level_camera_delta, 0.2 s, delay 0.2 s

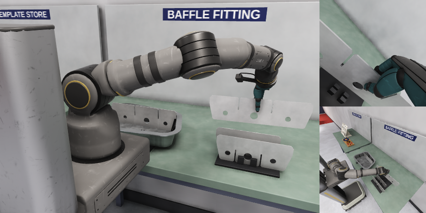R 341 318 866, 0 100 0, 38 0 93, 0, tips 13 33 104, 20 42 105, 6 43 104. Base. Camera 483, 0 34 94, 100 0 0

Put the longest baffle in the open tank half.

R500490501500500500501t504526487i495484492m498489493 B500500500
